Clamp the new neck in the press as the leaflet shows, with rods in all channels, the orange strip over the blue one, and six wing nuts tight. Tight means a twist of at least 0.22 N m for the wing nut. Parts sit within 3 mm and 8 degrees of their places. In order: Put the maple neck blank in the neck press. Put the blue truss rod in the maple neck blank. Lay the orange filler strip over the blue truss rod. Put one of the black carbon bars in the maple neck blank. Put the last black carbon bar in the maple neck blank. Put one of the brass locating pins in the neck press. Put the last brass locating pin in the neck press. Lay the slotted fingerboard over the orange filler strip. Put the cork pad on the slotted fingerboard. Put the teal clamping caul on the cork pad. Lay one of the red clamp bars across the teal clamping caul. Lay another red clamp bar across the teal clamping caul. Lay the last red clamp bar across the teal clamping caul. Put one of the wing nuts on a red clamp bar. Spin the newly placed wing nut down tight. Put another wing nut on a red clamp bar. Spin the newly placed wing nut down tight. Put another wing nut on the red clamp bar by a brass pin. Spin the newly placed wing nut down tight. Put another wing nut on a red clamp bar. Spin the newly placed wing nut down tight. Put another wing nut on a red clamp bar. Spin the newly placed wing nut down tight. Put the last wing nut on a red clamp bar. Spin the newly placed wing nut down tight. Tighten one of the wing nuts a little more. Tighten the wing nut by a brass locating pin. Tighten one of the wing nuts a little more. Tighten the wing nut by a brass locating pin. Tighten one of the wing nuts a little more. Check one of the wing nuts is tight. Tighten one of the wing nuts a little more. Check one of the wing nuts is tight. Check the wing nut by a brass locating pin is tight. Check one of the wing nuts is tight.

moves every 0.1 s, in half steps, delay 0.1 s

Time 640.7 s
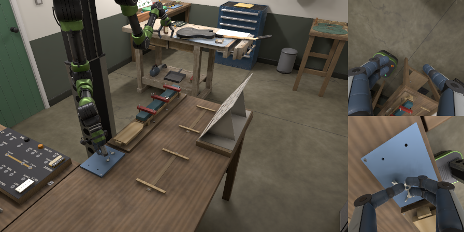C535 R418717479500600500435500576004t500489629i512508630m488512631e376658573 L489658769500600500600500502072t500545645i512457646m488456646e446649701

R540454548500454500500
R541458553502454498500
R537462552502454498500
R535466551502454498500
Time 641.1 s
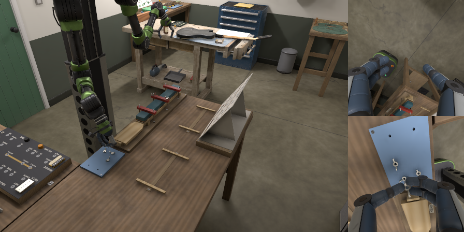C535 R425709487500600500418500557004t500489629i512508630m488512631e375658575 L489658769500600500600500502072t500545645i512457646m488456646e446649701

R534470551500454500500
R534472551500454500500
R534472551502454500500
R534474551502454498500
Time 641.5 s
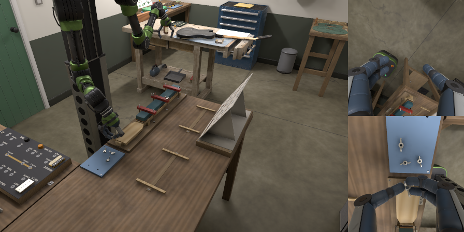C535 R431704496500600500406500533004t500489629i512508630m488512631e373657577 L489658769500600500600500502072t500545645i512457646m488456646e446649701

R535476553502452498500
R535478555502452498500
R533480555502454500500
R533484555502454500500
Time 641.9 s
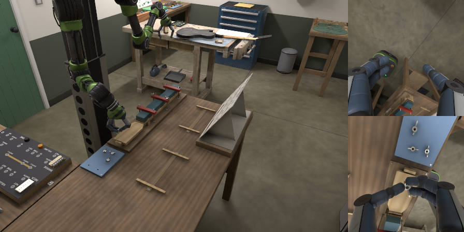C535 R437700505500600500400500506004t500489629i512508630m488512631e372657577 L489658769500600500600500502072t500545645i512457646m488456646e446649701

R531486552500454498500m500494496
R529488554500454498500
R525490553502454498500
R521492552502454500500
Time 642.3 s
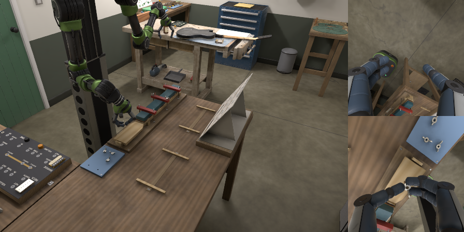C535 R443697514500600500402500479003t500489629i512508630m488512631e371657576 L489658769500600500600500502072t500545645i512457646m488456646e446649701

R519492552502454500500
R517492553502454500500
R514492556502454498500
R511492558500454498500
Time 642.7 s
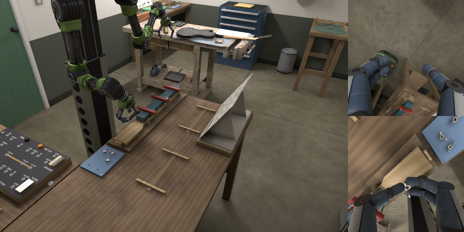C535 R446696523499600500411499454003t500489629i512508630m488512631e371657575 L489658769500600500600500502072t500545645i512457646m488456646e446649701

R511492560500454498500
R509494561500454500500
R508494563502454500500
R510496566502454500500
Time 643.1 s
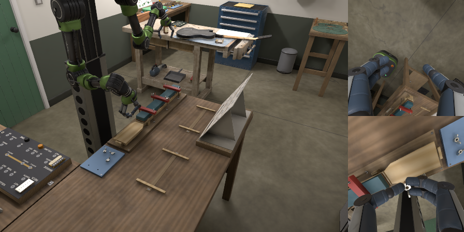C535 R448695534500600499427499432003t500489629i512508630m488512631e369657574 L489658769500600500600500502072t500545645i512457646m488456646e446649701

R509498568502452500500
R511500568502452500500
R511504570502454500500
R512508573502454500500
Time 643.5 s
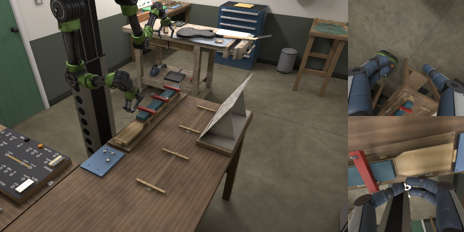C535 R450694545499600499448499414003t500489629i512508630m488512631e368657573 L489658769500600500600500502072t500545645i512457646m488456646e446649701

R507510576502454498500
R505510579502454498500
R500512580502456498500
R501512578502460500500
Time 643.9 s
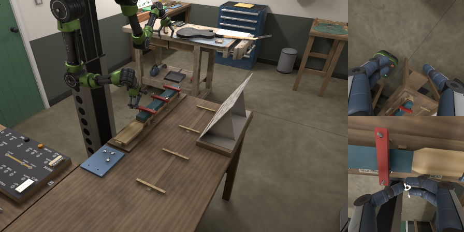C535 R452696558500600500473500404003t500489629i512508630m488512631e368657571 L489658769500600500600500502072t500545645i512457646m488456646e446649701

R501512566502466500500
R501510551502474500500
R499506531502484500500
R499502514
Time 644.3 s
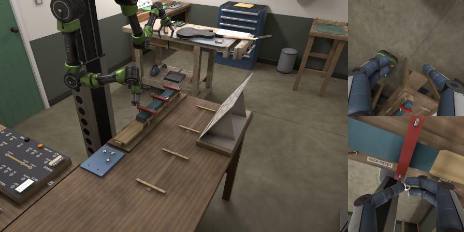C535 R452698569499600500491500400003t500489629i512508630m488512631e368657569 L489658769500600500600500502072t500545645i512457646m488456646e446649701

hold
hold
hold
R502500502
R507502506
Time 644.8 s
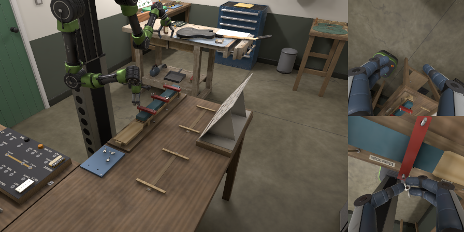C535 R452698570499600500493500400003t500489629i512508630m488512631e368657569 L489658769500600500600500502072t500545645i512457646m488456646e446649701

R511502507
R511504505500498500500
R509504504
R506504501502498502500
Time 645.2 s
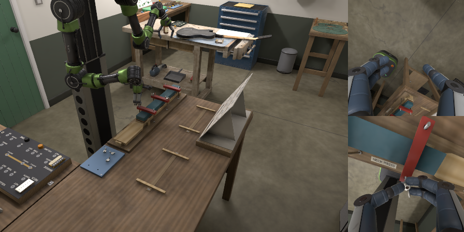C535 R454699572499600500494500400003t500489629i512508630m488512631e369658568 L489658769500600500600500502072t500545645i512457646m488456646e446649701

R502502500
R500502500
hold
hold
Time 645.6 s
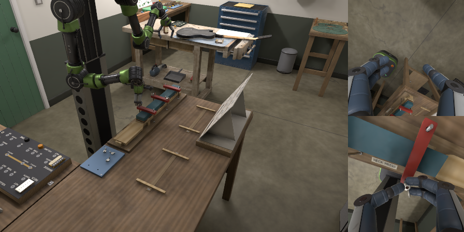C535 R455699572498600501495501400003t500489629i512508630m488512631e371658568 L489658769500600500600500502072t500545645i512457646m488456646e446649701

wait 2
R497502497
R497504497
hold
R498504498
R498504500
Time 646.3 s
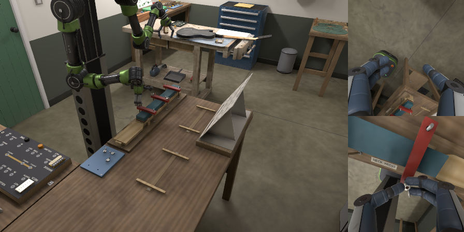C535 R455700572498600501495501400003t500489629i512508630m488512631e371658568 L489658769500600500600500502072t500545645i512457646m488456646e446649701

R498504500
R498504500
R496504499
R497506497
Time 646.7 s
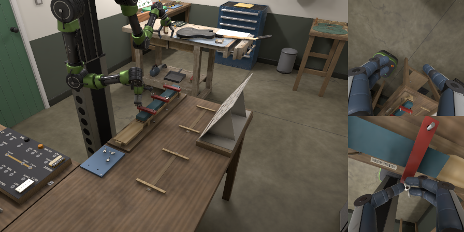C535 R455701572498600501495501400003t500489629i512508630m488512631e371658568 L489658769500600500600500502072t500545645i512457646m488456646e446649701

hold
R498506498
R498506500i500499500
R498506500
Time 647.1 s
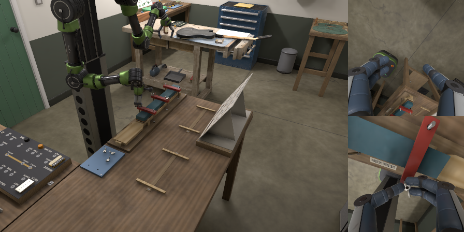C535 R455702572498600501495501400003t500489629i512508630m488512631e371658568 L489658769500600500600500502072t500545645i512457646m488456646e446649701

R498506500
R498506500
R498506500
hold
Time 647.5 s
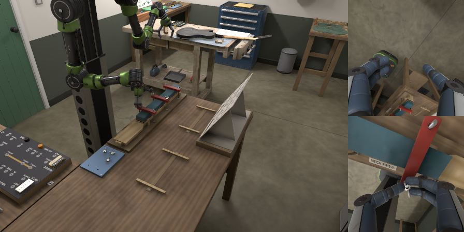C535 R455703572498600501495501400004t500489629i512508630m488512631e371658568 L489658769500600500600500502072t500545645i512457646m488456646e446649701

R496504499
R498502500
R498502500
R498502500
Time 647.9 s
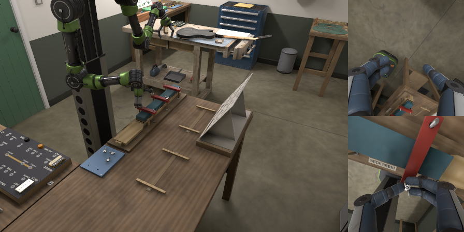C535 R455704572498600501495501400004t500489629i512508630m488512631e370658568 L489658769500600500600500502072t500545645i512457646m488456646e446649701

R498498500
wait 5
R498500500500516500500
R498500500500530500500
R498500500500542500500
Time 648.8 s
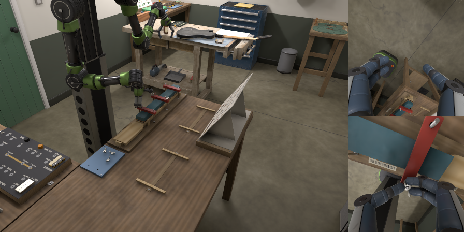C535 R455704572498600501493501400004t500489629i512508631m488512631e370658568 L489658769500600500600500502072t500545645i512457646m488456646e446649701

R498500498500544500500
R498500498500544498500
R498500498500546498500
R498500498500546500500t500503499m500495498
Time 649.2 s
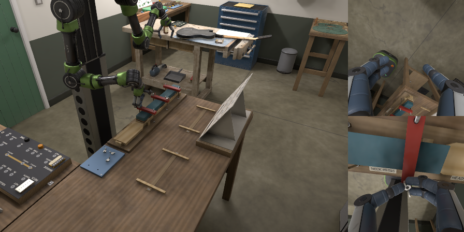C535 R455704572498600502469501405004t500489629i512508630m488512631e366657569 L489658769500600500600500502072t500545645i512457646m488456646e446649701

R498500498500546500500t500502499m500496498
R498500500500544500500m500495498
R498500500498544498500
R498500500498546500500
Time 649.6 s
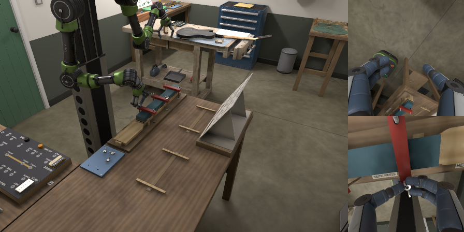C535 R455704572498600502445501416004t500489629i512508630m488513631e362656569 L489658769500600500600500502072t500545645i512457646m488456646e446649701

R498500500500546500500
R498500500500546500500t500503498
R498500500500544498500t500504498i500498499m500494497
R498500500500544498500
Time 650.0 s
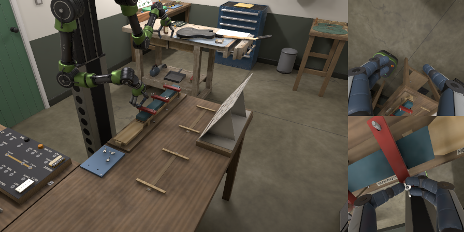C535 R455704571498600502425500434004t500489629i512508630m488512631e357656569 L489658769500600500600500502072t500545645i512457646m488456646e446649701

R498500500500546498500
R498500500500546500500
R498500500500544500500
R498500500498530500500
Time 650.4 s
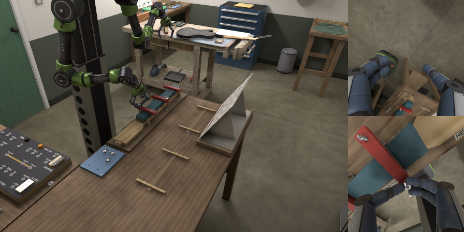C535 R455704571499600503411501455003t500490629i512508630m488512631e354655568 L489658769500600500600500502072t500545645i512457646m488456646e446649701

hold
hold
R498500500500502500500
hold
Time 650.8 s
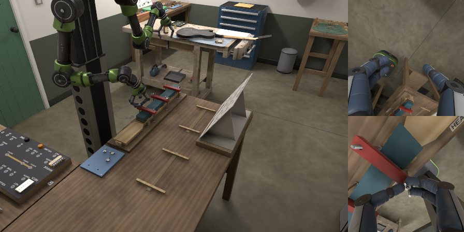C535 R455704571500600502405501468003t500490629i512508630m488512631e352654568 L489658769500600500600500502072t500545645i512457646m488456646e446649701

hold
R498498500500498500500t500501499i500499499m500497499
R498494500500494500500t500501500i500499500m500499500
R497486497500484500500t500498500i500502500m500502500
R494480492498474500500t500497500i500503500m500503500
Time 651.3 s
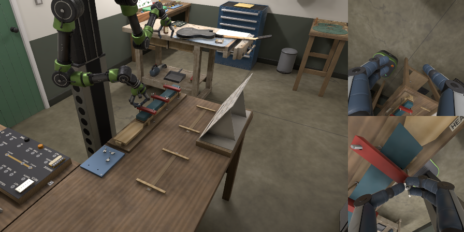C535 R455704571500600502406501467004t500489629i512508631m488513631e352654568 L489658769500600500600500502072t500545645i512457646m488456646e446649701

R488476483498464500500t500496500i500504500m500504500
R483478478498460500500t500492500i500510500m500508500
R482482473498460500500t500485500i500517500m500515499
R482488473498460500500t500478506i500524506m500522508
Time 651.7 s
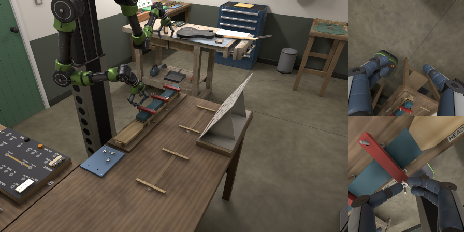C535 R454700569500600501413501451012t500485629i512512631m488517631e353654570 L489658769500600500600500502072t500545645i512457646m488456646e446649701

R483494474500460500500t500474516i500523514m500522514
R485498478500462500500t500479514i500523514m500522514
R489500483500468500500t500487509m500513508
R492500490498474500500t500493503i500508504
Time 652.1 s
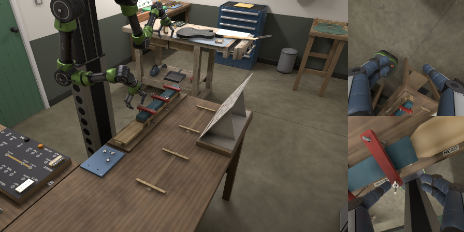C535 R451699565500600501426501432066t500458642i512540643m488542643e355655572 L489658769500600500600500502072t500545645i512457646m488456646e446649701

R495500495500484500500m500501501
Rt500498501i500501501
R498500498
R498500498500498500500
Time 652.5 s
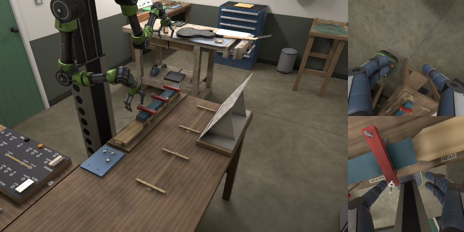C535 R450699564500600500435500424080t500451645i512548647m488548646e356655573 L489658769500600500600500502072t500545645i512457646m488456646e446649701

hold
hold
hold
R498500498
R498500491
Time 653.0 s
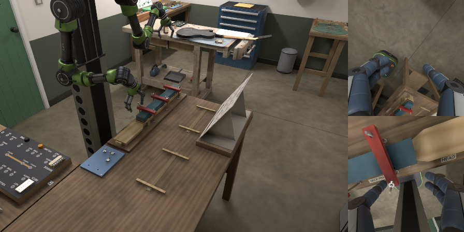C535 R450699564500600500435500424080t500451645i512548647m488548646e356655573 L489658769500600500600500502072t500545645i512457646m488456646e446649701

R497500487
R495500485
R495500485
R495500485
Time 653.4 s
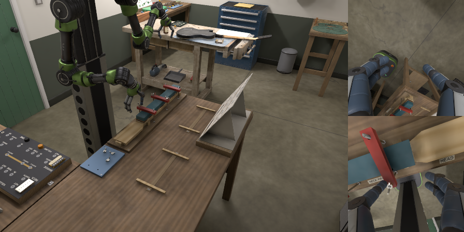C535 R450699562500600500435500424080t500451645i512548647m488548646e357655573 L489658769500600500600500502072t500545645i512457646m488456646e446649701

R495500485
R493500486
R489500485
R487500487
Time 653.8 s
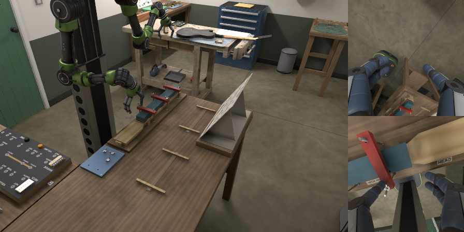C535 R449699560500600500435500424082t500448645i512548647m488548646e357655574 L489658769500600500600500502072t500545645i512457646m488456646e446649701

R484500488t500504500
R484500490t500505500
R483500492t500506500
R482500496
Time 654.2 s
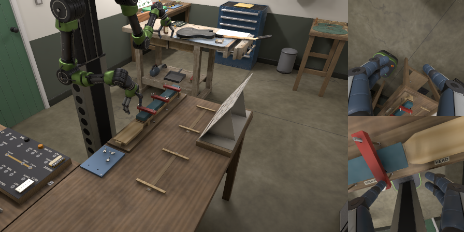C535 R448699558500600500435500424083t500448645i512548647m488548646e356655575 L489658769500600500600500502072t500545645i512457646m488456646e446649701

R482500500t500506501
R481500502t500506501
R482500506
R484500509
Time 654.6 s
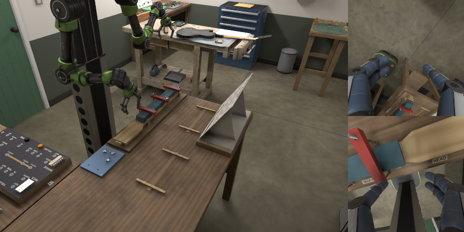C535 R445699558500600500435500424078t500453646i512548647m488548646e354654576 L489658769500600500600500502072t500545645i512457646m488456646e446649701

R485500511t500501500
R487500511
R489502514t500499500
R493502515t500498499
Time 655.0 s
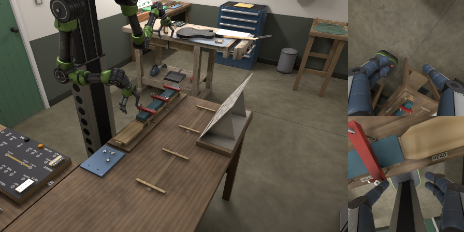C535 R443699560500600500435500424076t500455646i512548647m488548646e352654577 L489658769500600500600500502072t500545645i512457646m488456646e446649701

R494502515t500497499
R496502516t500496499
R501500515t500495500
R503500515500500500500t500495500
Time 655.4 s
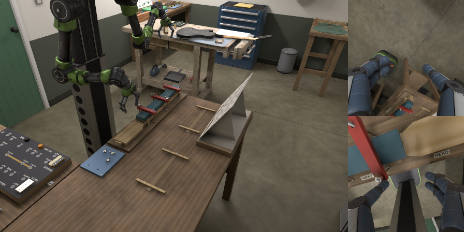C535 R443699562500600500435500424076t500455645i512548647m488548646e350653577 L489658769500600500600500502072t500545645i512457646m488456646e446649701

R507500514t500494500
R509500512t500494500
R512500511t500493500
R515500507
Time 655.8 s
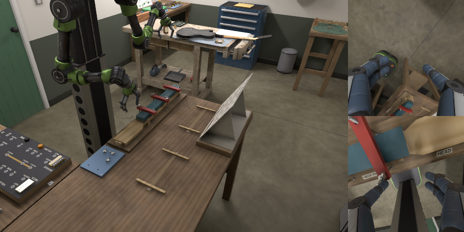C535 R444699564500600500435500424077t500454645i512548647m488548646e350653575 L489658769500600500600500502072t500545645i512457646m488456646e446649701

R518500504t500493500
R518500500t500493500
R519500496
R518500494
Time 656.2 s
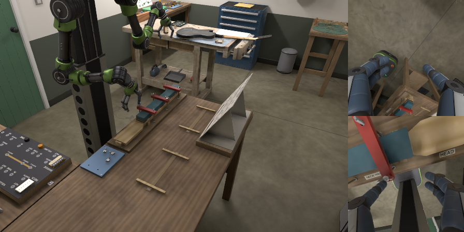C535 R446699565500600500435500424082t500449646i512548647m488548646e352654574 L489658769500600500600500502072t500545645i512457646m488456646e446649701

R514500491
R513500489
R511498486t500500499
R509498486t500502500
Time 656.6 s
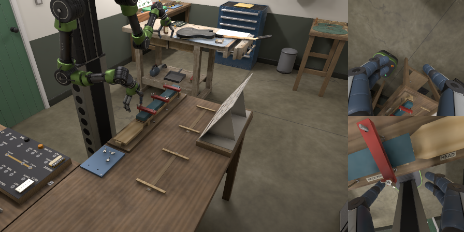C535 R448699564500600500435500424085t500446646i512548647m488548646e354655573 L489658769500600500600500502072t500545645i512457646m488456646e446649701

R508498483t500503500
R504500482t500504500
R503500480t500505500
R498500481t500505500
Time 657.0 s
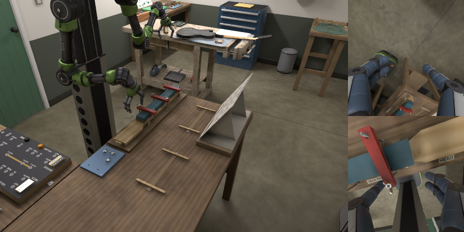C535 R449699562500600500435500424084t500447645i512548647m488548646e356655573 L489658769500600500600500502072t500545645i512457646m488456646e446649701

R496500481t500506500
R491500484
R489500485t500506500
R484500488t500506501
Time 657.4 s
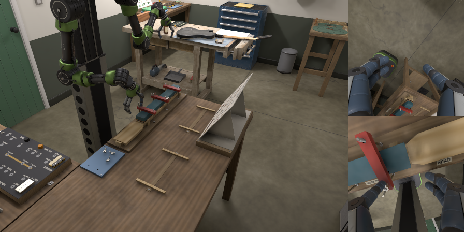C535 R449699559500600500435500424082t500448645i512548647m488548646e357655574 L489658769500600500600500502072t500545645i512457646m488456646e446649701

R484500490t500507501
R481500494
R482500496
R482500498
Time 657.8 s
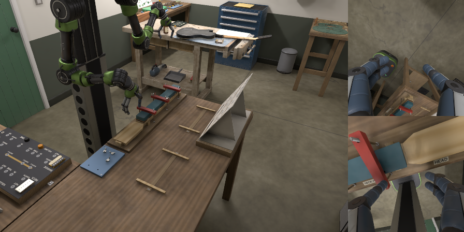C535 R447699558500600500435500424079t500452646i512548647m488548646e356655576 L489658769500600500600500502072t500545645i512457646m488456646e446649701

R484500500
R483500504t500502500
R484500507t500501500
R486500509t500499500
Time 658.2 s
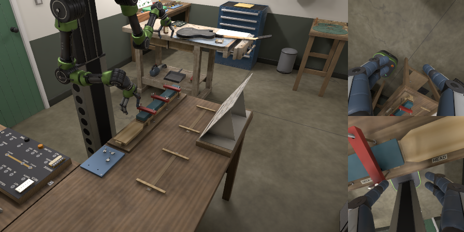C535 R445699558500600500435500424077t500454646i512548647m488548646e354654577 L489658769500600500600500502072t500545645i512457646m488456646e446649701

R488500509
R489500512t500498500
R491500512
R495500513t500497500
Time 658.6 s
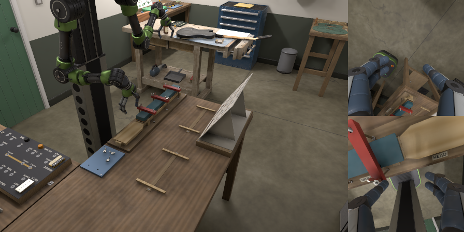C535 R443699560500600500435500424077t500454646i512548647m488548646e352653577 L489658769500600500600500502072t500545645i512457646m488456646e446649701

R497500514
R499500514t500496499
R503500515
R505500513t500495499
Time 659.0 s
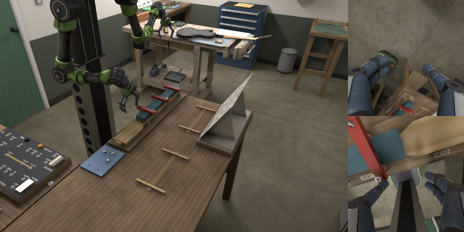C535 R443699562500600500435500424077t500454646i512548647m488548646e350653577 L489658769500600500600500502072t500545645i512457646m488456646e446649701

R509500512
R512502511t500494500
R512502509t500494500
R515500506t500493500
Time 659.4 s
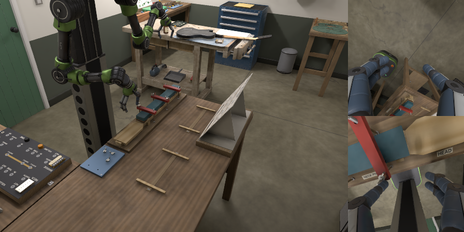C535 R444700564500600500435500424077t500454645i512548647m488548646e350653575 L489658769500600500600500502072t500545645i512457646m488456646e446649701

R518500502t500493500
R518500500
R519500496t500494500
R518500492t500496500
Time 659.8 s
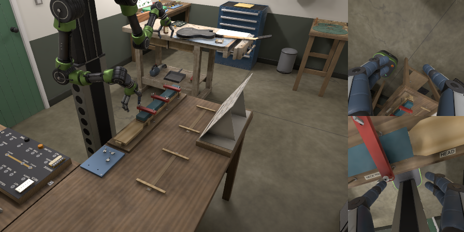C535 R446700565500600500435500424082t500449645i512548647m488548646e352654574 L489658769500600500600500502072t500545645i512457646m488456646e446649701

R517498489t500498500
R513498487
R510500484t500501500
R510500484
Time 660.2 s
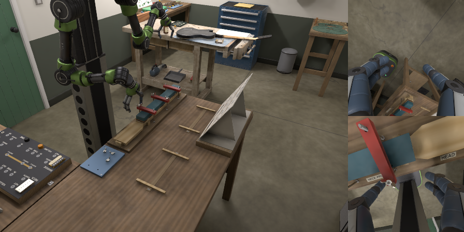C535 R448700564500600500435500424084t500447645i512548647m488548646e354655573 L489658769500600500600500502072t500545645i512457646m488456646e446649701

R508500483t500503500
R504500481
R503500480t500504500
R499500479t500505500
